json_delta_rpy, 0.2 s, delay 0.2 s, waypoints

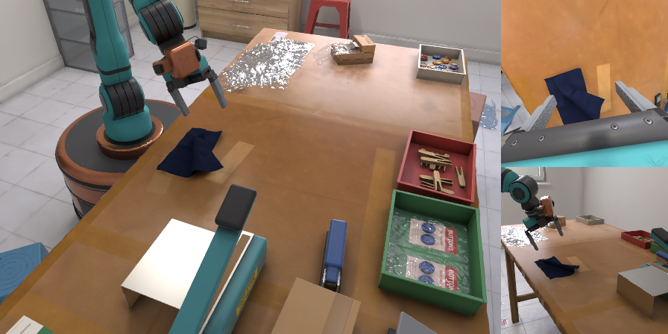R 599 167 98, 27 30 -92, 63 67 40, 110. Camera 1464 -61 633, -71 29 -64, 38 92 0

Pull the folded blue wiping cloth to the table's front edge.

{"arm": {"position": {"x": 42.7, "y": 23.3, "z": 42.9}, "rotation": {"roll": -17.7, "pitch": 15.7, "yaw": -2.4}}}
